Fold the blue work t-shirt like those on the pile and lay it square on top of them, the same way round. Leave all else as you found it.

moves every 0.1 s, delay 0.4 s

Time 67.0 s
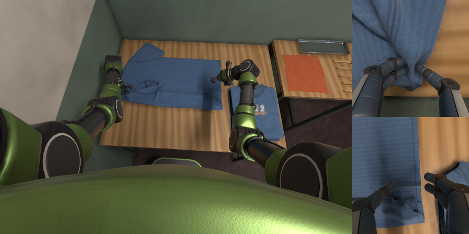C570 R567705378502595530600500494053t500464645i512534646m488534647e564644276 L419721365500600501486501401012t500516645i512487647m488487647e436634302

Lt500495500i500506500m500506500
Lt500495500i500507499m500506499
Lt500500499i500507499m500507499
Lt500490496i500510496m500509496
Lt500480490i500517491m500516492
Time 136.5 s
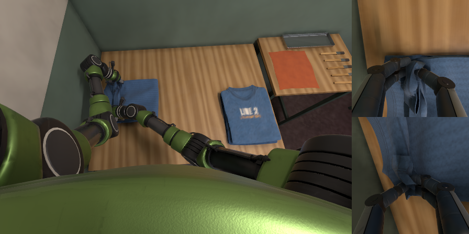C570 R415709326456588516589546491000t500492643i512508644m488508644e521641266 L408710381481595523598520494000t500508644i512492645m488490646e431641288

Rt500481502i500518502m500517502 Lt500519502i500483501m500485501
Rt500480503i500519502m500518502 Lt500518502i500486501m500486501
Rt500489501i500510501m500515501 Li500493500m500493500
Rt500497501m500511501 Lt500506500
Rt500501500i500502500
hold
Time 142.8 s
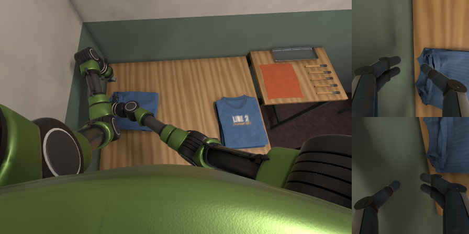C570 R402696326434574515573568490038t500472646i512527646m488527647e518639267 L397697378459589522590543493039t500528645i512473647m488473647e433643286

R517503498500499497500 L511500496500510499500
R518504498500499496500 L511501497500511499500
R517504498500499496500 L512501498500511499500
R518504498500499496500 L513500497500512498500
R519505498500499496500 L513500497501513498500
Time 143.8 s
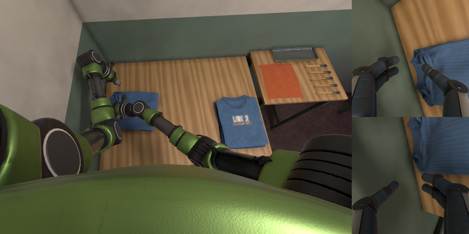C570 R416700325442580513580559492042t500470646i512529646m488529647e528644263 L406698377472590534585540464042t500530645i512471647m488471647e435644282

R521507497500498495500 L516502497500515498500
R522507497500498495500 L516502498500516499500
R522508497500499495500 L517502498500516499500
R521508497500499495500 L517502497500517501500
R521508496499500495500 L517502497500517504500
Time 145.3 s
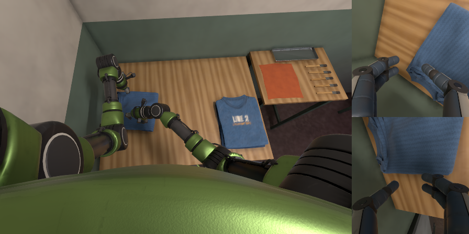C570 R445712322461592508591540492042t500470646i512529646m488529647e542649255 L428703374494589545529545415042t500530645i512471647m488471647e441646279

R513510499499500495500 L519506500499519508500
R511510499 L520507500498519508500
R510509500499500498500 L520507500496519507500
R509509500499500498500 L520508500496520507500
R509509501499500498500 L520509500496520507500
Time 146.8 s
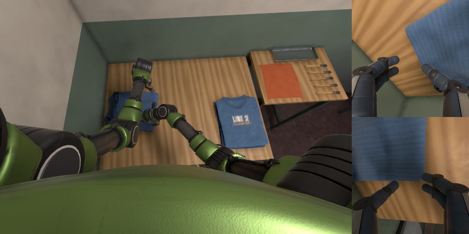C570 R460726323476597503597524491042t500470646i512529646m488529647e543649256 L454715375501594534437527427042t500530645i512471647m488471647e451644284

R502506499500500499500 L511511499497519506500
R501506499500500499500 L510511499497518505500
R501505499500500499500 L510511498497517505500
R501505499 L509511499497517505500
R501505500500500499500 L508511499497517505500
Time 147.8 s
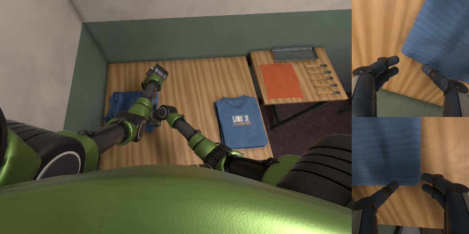C570 R461732323480598503597520491042t500470646i512529646m488529647e541649258 L463726376500597522404507472042t500530645i512471647m488471647e458641290

R500503498500500499500 L505510499498513504500
R500503498 L504509499498512504500
R500503499500500499500 L504508499498511503500
L503507498498511503500
R500502500500500499500 L503507498498510503500
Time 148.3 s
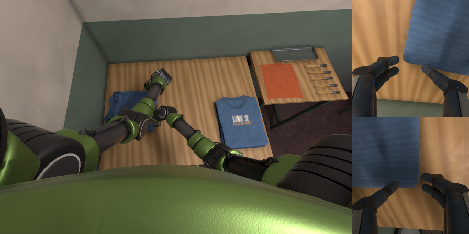C570 R461734322481598502598519491042t500470646i512529646m488529647e540648259 L465732375498598518400499495042t500530645i512471647m488471647e460640292

L502505498499508502500
hold
hold
L500499499
hold
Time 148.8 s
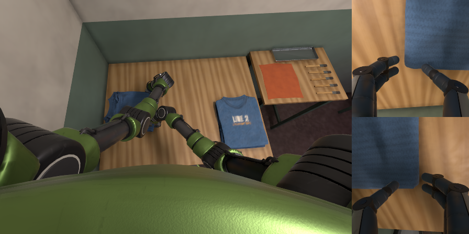C570 R461735323482598502598518491042t500470646i512529646m488529647e539648259 L467735375496599515401495511042t500530645i512471647m488471647e462638293

hold
R501502499e499503501 L500502499e501501503
R501509499e499510501 L500509499e501508503
R500517499e499518501 L500516499e501516503
R500521499e499522501 L500520499e501521502
R500518499e500520501 L500518499e501519502
R500511499e500513501 L500511499e501512502
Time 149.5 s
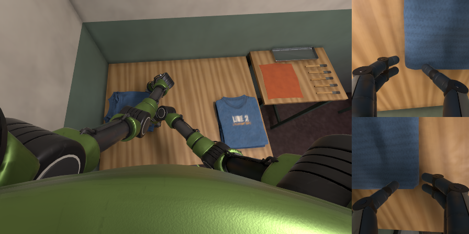C570 R461736323483598502598518491042t500470646i512529646m488529647e539648260 L467736375497599516401495512042t500530645i512471647m488471647e462639293

Le501504502
hold
hold
R501500499501500500500t500502500m500499500 L500500499501500501500t500499500i500501500m500501500
R500501499502500500500t500506499i500496500m500495499 L500500499501499503500t500494499i500504499m500504499
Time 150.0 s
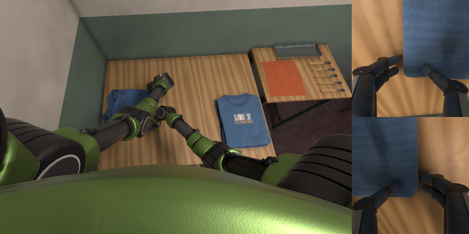C570 R461735322482598502598518491042t500470646i512529646m488529647e539648259 L467736375497599515401495512042t500530645i512471647m488471647e461639293

R500501499503500500500t500503500i500498500m500498500 L500501499502499504500t500498500i500502500m500502500
R500501499504500499500t500507498i500494499m500494499 L500501498503499504500t500493498i500505499m500506499
R500501499505501499500t500498500i500500501m500501500 L499501498504499504500t500501500i500499500m500500501
R500502499505501500500i500501500 L499501497503499504500m500499500
R500502498504501500500 L499501498503499504500
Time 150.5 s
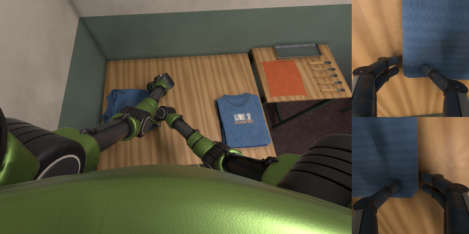C570 R461736323483598504598518491037t500473645i512527646m488527646e540648259 L467736375494598516401492512037t500527645i512473646m488473646e462638294

R500502499503500500500i500501500 L499501498502499503500t500502501i500499501m500499500
R500501499502500500500 L500501499502499502500
hold
hold
L500499499
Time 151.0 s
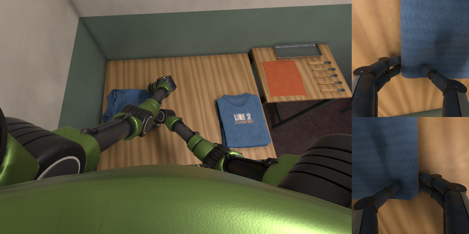C570 R461737323483598510598518491038t500472645i512527646m488527646e540649257 L466737375488597521401486510037t500527645i512473646m488473646e464637294

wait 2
Rt500503500i500496500m500497500 Lt500496500i500504500m500504500
Rt500504500i500495500m500496500 Lt500495500i500505500m500505500
Ri500495500 Lt500495500i500505500m500505500
Rt500504500i500495500m500496500 Lt500495500i500505500m500505500
Rt500504500i500495500m500496500 Lt500495500i500505500m500505500
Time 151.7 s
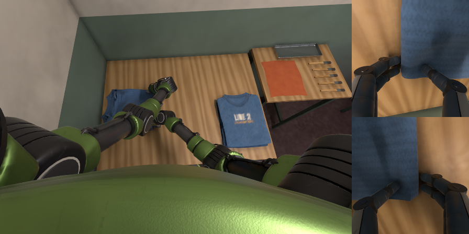C570 R461737323483598511598518491037t500472645i512526647m488526646e540649257 L466737375487597522402485509037t500527646i512474647m488474647e464637295

Rt500504500i500495500m500496500 Lt500494500i500506500m500505500
Rt500504500i500495500m500496500 Lt500494500i500506500m500505500
Rt500504500i500495500m500496500 Lt500494500i500506500m500505500
Rt500504500i500495500m500496500 Lt500494500i500506500m500505500
Rt500504500i500495500m500496500 Lt500493500i500506500m500505500
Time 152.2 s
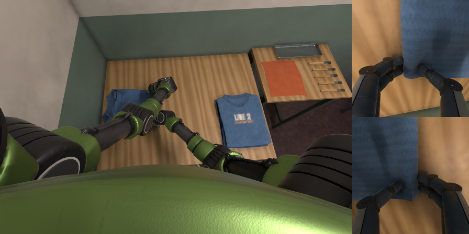C570 R461737323483598511598518492025t500478645i512519647m488520646e540649257 L466737375487597522402484509023t500521646i512481647m488481647e464637295

Rt500505500i500495500m500496500 Lt500493499i500507499m500506500
Rt500505500i500494500m500495500 Li500508499m500506500
Rt500505500i500494500m500495500 Lt500498499i500508499m500507499
Rt500505500i500494500m500495500 Li500507499m500507499
Rt500506500i500493499m500495500 Li500508499m500508499
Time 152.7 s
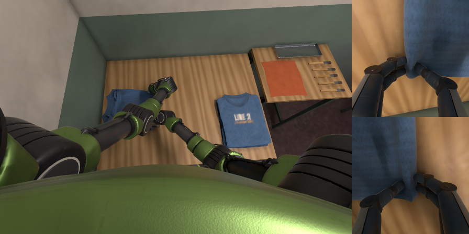C570 R461737323483598511598518492015t500482646i512513647m488516646e540649257 L466737375487597522402484509011t500514647i512487648m488486647e464637295

Rt500506500i500492499m500494500 Li500508499m500507499
Rt500502499i500492499m500494500 Li500509499m500508499
Rm500493499 Lt500496498i500505497m500504498
Ri500496498m500492498 Lt500485494i500512494m500511495
Rm500491499 Lt500475488i500519489m500518490
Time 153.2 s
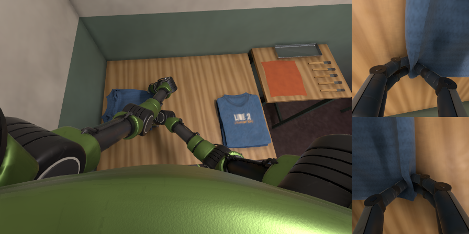C570 R461737323483598511598518492007t500486647i512508648m488511648e540649257 L466737375487597522402484509006t500515647i512492649m488492648e464637295

Rm500492499 Lt500470484i500524487m500523487
Rt500509497i500491497m500494497
Rt500519491i500483492m500487492 Lt500472485
Rt500528485i500476488m500480488
Rt500529484i500476487m500479488
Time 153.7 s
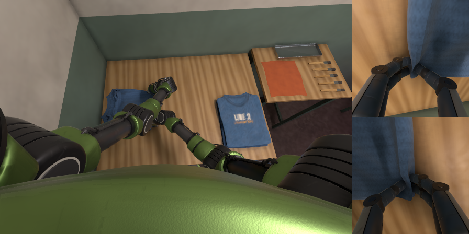C570 R461737323483598511598518491006t500484647i512506648m488506649e540649257 L466737375487597522402484509003t500514646i512494648m488494647e464637295

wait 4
R503496499500499499500 L500496499499499499500
R505493499500498498500 L501493499497498497500
R507490499500497497500 L501490499496496496500
R508488499499496497500 L501487500495495495500
R510486499499495496500 L502485501495495495500
R511484499499495496500 L502483501494494494500
R512483500499495496500 L503482501493494493500
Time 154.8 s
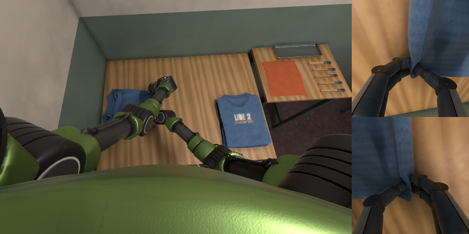C570 R462736323485598511598516493002t500486646i512505648m488505647e541649256 L466736375488597520401487507002t500513645i512494648m488494647e464638294

R512482500498495496500 L503481501493494493500
R512481500498494495500 L502479501493494493500
R513480500499494495500 L501479501493493493500
R513479501499494495500 L500479502493493493500
R514479502499494495500 L499479502493493493500
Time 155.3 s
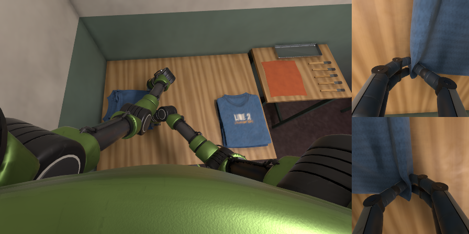C570 R467729323489599509599511500002t500486645i512505648m488505647e544649255 L467729375496599510400496499002t500513645i512494648m488494647e462637296

R513480502499494495500 L499480502495494493500
R513482503500494495500 L499480502497494493500
R513483503500494495500 L499482501499493494500
R512483503501494494500 L500483501501493495500
R511484503502494494500 L500485501502494496500
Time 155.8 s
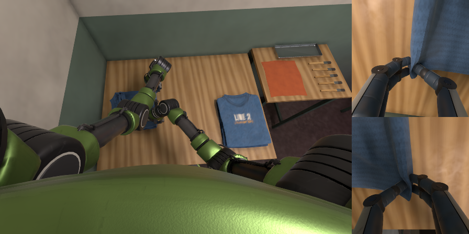C570 R473720323496600506599503510002t500486645i512505648m488505647e545650254 L468720376507600499401507489002t500513645i512494648m488494647e459635299

R509487502502495495500 L500487500502495496500
R506492501 L500491499
L500496499501498499500
R501498499500499499500
hold
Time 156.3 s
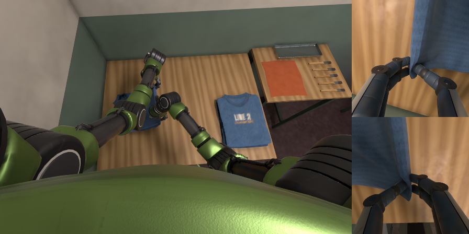C570 R478712325504600508598495519002t500486645i512505648m488505647e545650255 L467713377515599501403515479001t500512645i512494648m488494647e457637298

hold
hold
R501499499 L501498499
R503496500501499499500 L500495499501499499500
R505493501501497498500 L500492500501498498500
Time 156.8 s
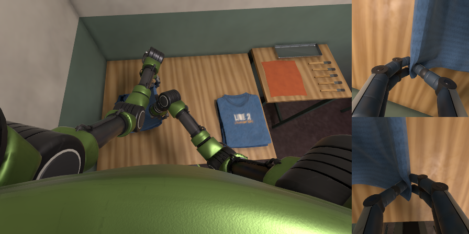C570 R479711326506599508598492521002t500486645i512505648m488505647e545650255 L467711377517599502404517477001t500512645i512494648m488494647e457637297

R507490502501496497500 L500490500501496497500
R507489502501496497500t500527486 L500489500502496497500
R508488503501496496500 L500488500502495497500
R510488504502495496500 L500487500502495497500
R511487505502494495500 L500486501502495496500
R511487504502494495500 L500486502502495496500
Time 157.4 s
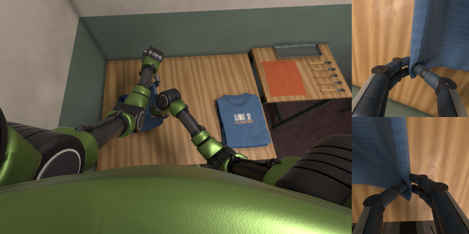C570 R481709326508599510597490524002t500487645i512505648m488505647e545649255 L467709378519598504405520474001t500512645i512494648m488494647e456638296

R511486505502494495500 L500485502502494496500
R512485506502494495500 L501485502503494496500
R513484507502494495500 L501484502503494495500
R514483508502494494500 L501484501503494495500m500522488
R515483509502494494500 L501484501503493495500
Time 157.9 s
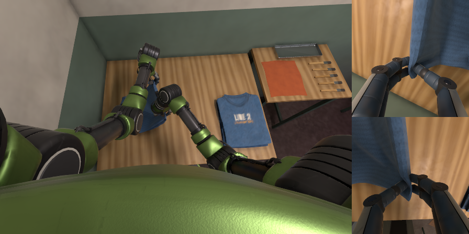C570 R486703329514598513593482531002t500487645i512505648m488505647e544649256 L467703379524597509409526468001t500512645i512494648m488494647e454639294

R515483510503493494500 L502483501504492495500
R516482511505492494500 L503482503505492495500
R517481511506492495500 L503481503506491495500
R517481512507492495500 L503481503506491494500
R518482513507492495500 L503482504506491494500
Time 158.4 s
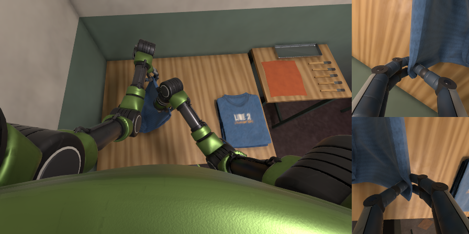C570 R492696333521596518588474540001t500487645i512505648m488505647e544649258 L468696380530594516415534460001t500512645i512494648m488494647e453640292

R518481515507491494500 L503481505506491494500
R519480517507491494500 L504481506507490494500
R519480518508491494500 L505481506507490494500
R519481518508491495500 L505481506507490494500
R519481519508491495500 L506480507507490494500
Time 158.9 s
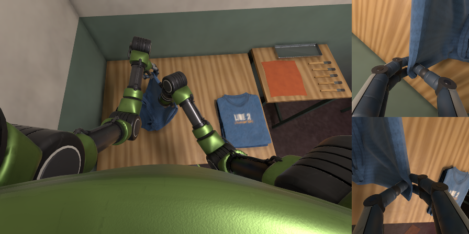C570 R500688339525592530580463547001t500487645i512505648m488505647e544649259 L469688382535589529425545452001t500512645i512494648m488494647e451642289

R520480519508491494500 L507479507507490493500
R520480521508491494500 L507479508507490493500
R521480523508490494500 L506480508507490494500
R521480525507490495500 L506480508507490495500
R522479526506490495500 L507480509505489496500
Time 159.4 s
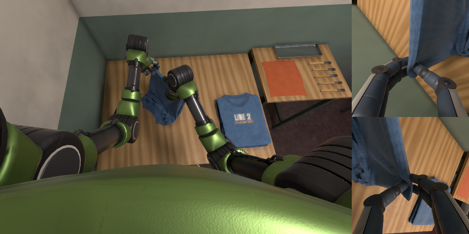C570 R508679349527585545569450553001t500487645i512505648m488505647e545649260 L471679386537582544437557447001t500512645i512494648m488494647e451643287

R521479526506490495500 L508479510504489496500
R519479527506490495500 L509479511504489496500
R520481527506490496500 L511479511504489496500
R520480528506489496500 L511479511504489497500
R520481529505489496500 L511480512503489497500
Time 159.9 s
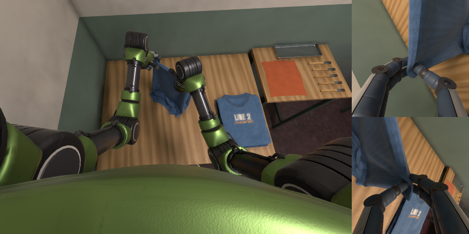C570 R518670360526577558556439557000t500488645i512505648m488505647e545647265 L474670391535574558452567444001t500512645i512494648m488494647e452643287

R519480531505490495500 L510480513503489497500
R518481532506490495500 L511480514503490497500
R518481532506490496500 L511481514504490497500
R517482531505490496500 L511482513504490497500
R517481531505490496500 L511483512503490497500
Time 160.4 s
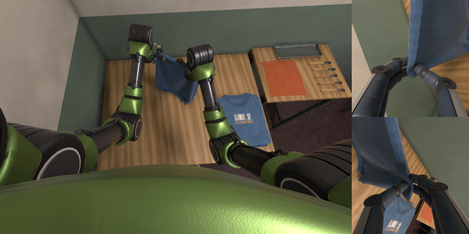C570 R526661374519571568542431559000t500488645i512505648m488505647e546645272 L479661397527569567466572440000t500512645i512494648m488494647e454641291

R517483530504491496500 L511483513502490497500
R517484530503492497500 L511483514502491498500
R516485530501492498500 L511484515501491499500
R515486530500492498500 L511484515500492499500
R515486530500492498500 L511485515500492499500
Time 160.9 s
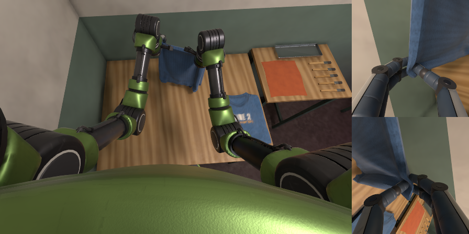C570 R534653389512564576527424559000t500488645i512505648m488505647e548641282 L484653404519564574479577439000t500512645i512495648m488494647e458637296

R514487529500493498500 L512487514500493499500
R513487528500493498500 L512488514500493500500
R512487527499493498500 L511488515499493500500
R512488526499494498500 L511489514499494499500
R511489525499494499500 L510490513500494499500
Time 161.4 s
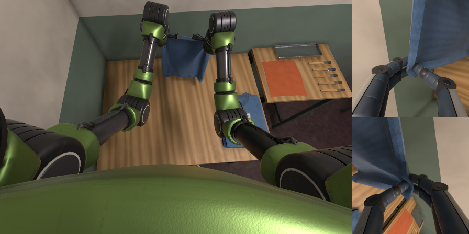C570 R541647404505563578517423561000t500488645i512504648m488505647e550634294 L488646411510563577488577438000t500512645i512495648m488494647e463631303

R510491524500494499500 L510491513500494499500
R510491523500494499500 L509490513500494500500
R508492521500494498500 L508491512500494500500
R508492520500495498500 L508492511500495499500
R507493519500495498500 L508493511500495499500
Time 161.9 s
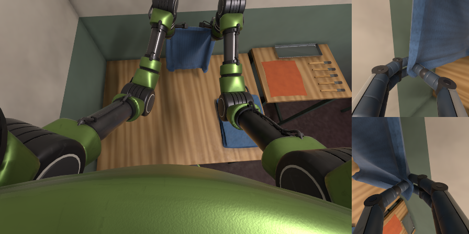C570 R546642417498564577509423564000t500488644i512504648m488505647e553624305 L494642418502564577495577436000t500512645i512495648m488494647e467624310

R507494517500495499500 L507493510500496499500
R506495516500496499500 L506495509500496500500
R506495514500496499500 L505496507500496500500
R504496508 L503497504
hold
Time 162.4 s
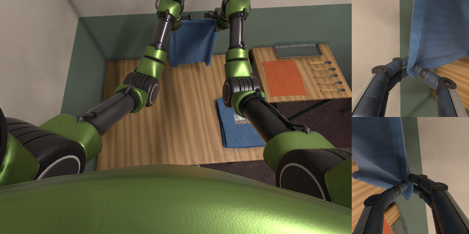C570 R550639427493564576501424564000t500488644i512504648m488505647e555615313 L497639424496565576501576435000t500512645i512495648m488494647e471616316

hold
hold
hold
hold
hold
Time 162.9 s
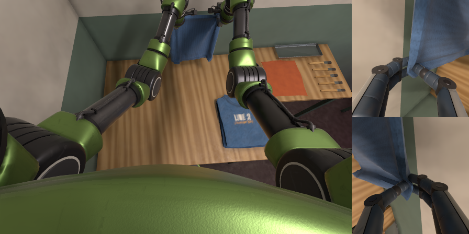C570 R552638432490565576498424565000t500488644i512504648m488505647e556611316 L499638427493565576504576435000t500512645i512495648m488494647e473613318

L499499499
hold
R499498498
hold
hold
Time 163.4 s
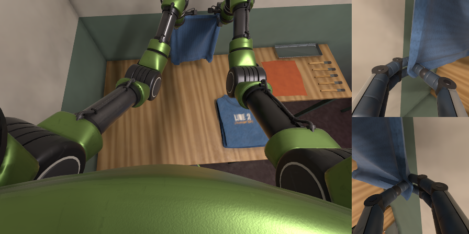C570 R552638432490564576498424565000t500488644i512504648m488505647e556611317 L499638427493565576504576435000t500512645i512495648m488494647e473613318

hold
hold
hold
hold
hold
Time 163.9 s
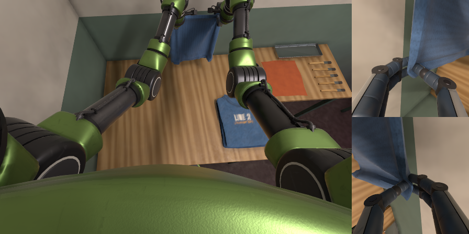C570 R552638432490564576498424565000t500488644i512504648m488505647e556611317 L499638427493565576504576435000t500512645i512495648m488494647e473613318

hold
hold
hold
hold
hold
